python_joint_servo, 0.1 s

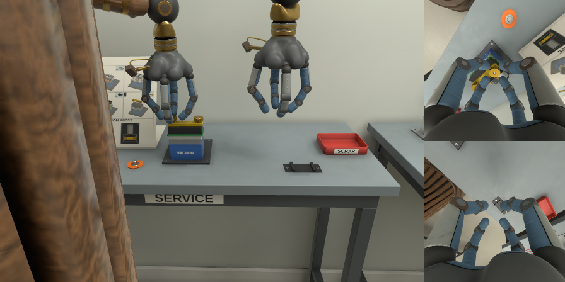R joints 74 108 -113 116 97 -62 131, 561 -461 178, 0 0 -100, -6 -100 0, 44, tips 0 -32 179, 32 0 179, 0 32 179, -32 0 179. L joints 2 88 -102 82 90 -78 -19, 646 -177 141, 0 0 -100, 14 99 0, 38, tips 0 29 179, 28 0 178, 0 -29 179, -29 0 179. Torso joints 417. Base. Camera -231 -221 465, 90 -7 -43, -9 -100 -2
right.servo_j([1.287, 1.878, -1.976, 2.024, 1.688, -1.080, 2.279])
right.gripper.move(0.044)
right.move_thumb(0.000, -0.032, 0.179)
right.move_index(0.032, 0.000, 0.179)
right.move_middle(0.000, 0.032, 0.179)
right.move_ring(-0.032, 0.000, 0.179)
left.servo_j([0.038, 1.538, -1.774, 1.425, 1.567, -1.359, -0.324])
left.gripper.move(0.038)
left.move_thumb(0.000, 0.029, 0.179)
left.move_index(0.028, 0.000, 0.178)
left.move_middle(0.000, -0.029, 0.179)
left.move_ring(-0.029, 0.000, 0.179)
torso.move(0.417)
base.move(0.000, 0.000, 0.000)

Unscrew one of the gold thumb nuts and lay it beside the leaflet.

right.servo_j([1.288, 1.880, -1.974, 2.025, 1.690, -1.081, 2.279])
left.servo_j([0.039, 1.544, -1.777, 1.429, 1.571, -1.356, -0.732])
left.move_middle(0.000, -0.029, 0.178)
left.move_ring(-0.029, 0.000, 0.178)
torso.move(0.415)
